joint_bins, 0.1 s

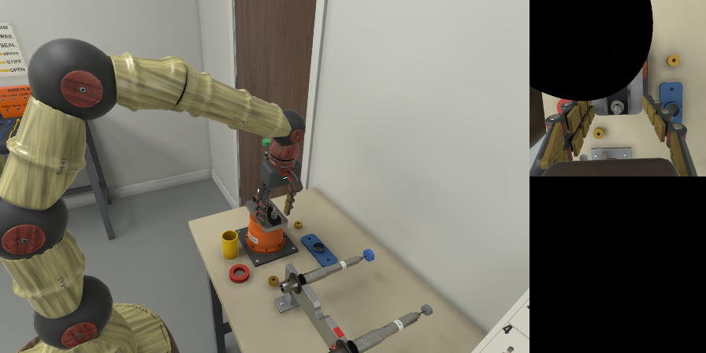R joints -2 -3 25 95 10 62 -86, 537 61 975, 2 16 -99, 99 -12 0, 72. Torso joints 55. Camera 130 -501 1506, 47 72 -51, 84 -54 2

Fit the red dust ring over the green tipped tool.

129 126 127 128 129 130 128 139 128
